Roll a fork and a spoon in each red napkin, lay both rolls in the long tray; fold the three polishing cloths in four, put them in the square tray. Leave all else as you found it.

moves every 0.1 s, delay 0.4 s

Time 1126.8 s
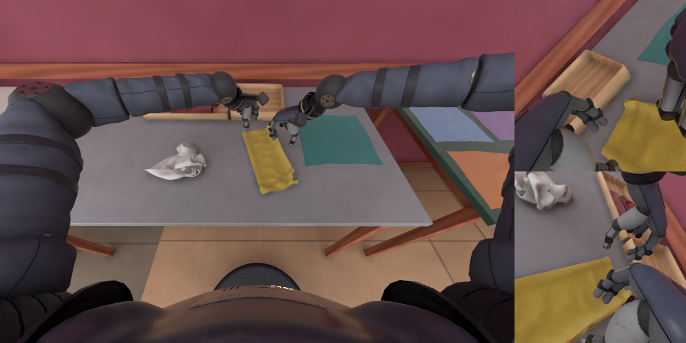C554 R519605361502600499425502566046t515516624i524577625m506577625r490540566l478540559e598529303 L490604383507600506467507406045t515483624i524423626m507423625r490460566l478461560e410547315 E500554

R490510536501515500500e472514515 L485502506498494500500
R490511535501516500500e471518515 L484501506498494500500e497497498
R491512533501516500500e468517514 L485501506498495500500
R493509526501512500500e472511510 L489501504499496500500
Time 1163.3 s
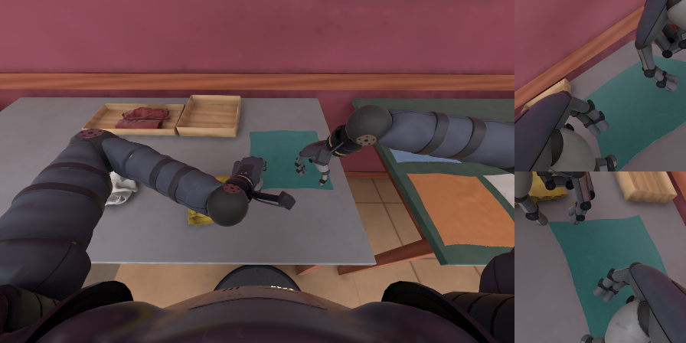C554 R538608323516597479441526576052t515513624i524580625m506580625r490540566l478539559e620549286 L499609322518594528490530405031t515477625i524430625m507430625r490460566l479461560e413570314 E500554

L490500504498498501500t500502500i500497501m500498500
L479499507495495502500t500506500i500494501m500494500
L469498509493492503500i500494500
L463498510493491504500e472489488
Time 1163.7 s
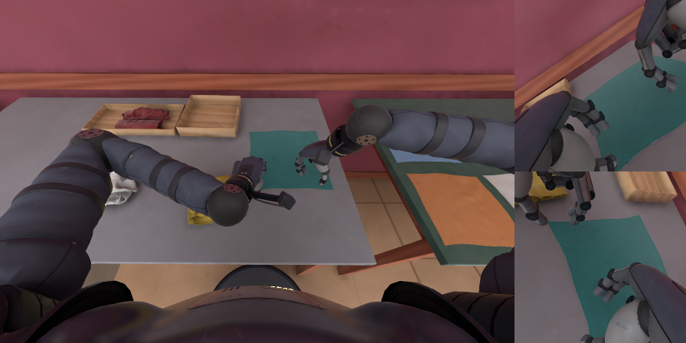C554 R538607323516597480441526576052t515513624i524580626m506580625r490540566l478539559e620549286 L499609322518594528490530405031t515477625i524430625m507430625r490460566l479461560e413570315 E500554

L462498512492491504500e471487486
L462498513491490504500e471488485
L461499512492490504500e473490483
L462502511492490504500e475493483
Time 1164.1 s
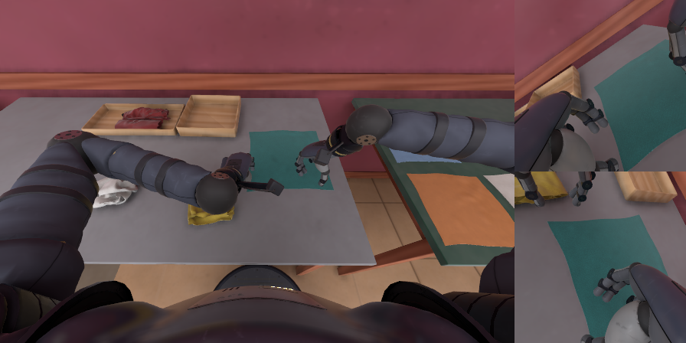C554 R538608323516597479441526576052t515513624i524580626m506580625r490540566l478539559e620549286 L489609325512597522498522403042t515482625i524424625m507425625r490460566l479461560e406568312 E500554

L463509510492490503500e479495483
L466515509493490502500
L474513507495492502500
L483509504497495501500
